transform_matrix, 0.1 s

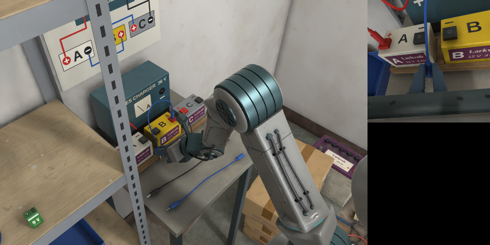R 584 63 74, 72 34 -60, 27 -94 -21, 12. Base. Camera -16 404 907, 56 -41 -72, -59 -81 -1
matrix: 0.641 0.269 0.719 0.584 0.009 -0.939 0.343 0.063 0.768 -0.213 -0.604 0.074; gripper: 0.012
base: 0.000 0.000 0.000

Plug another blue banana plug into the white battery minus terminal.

matrix: 0.558 0.353 0.751 0.584 0.042 -0.916 0.399 0.062 0.829 -0.191 -0.526 0.087; gripper: 0.000
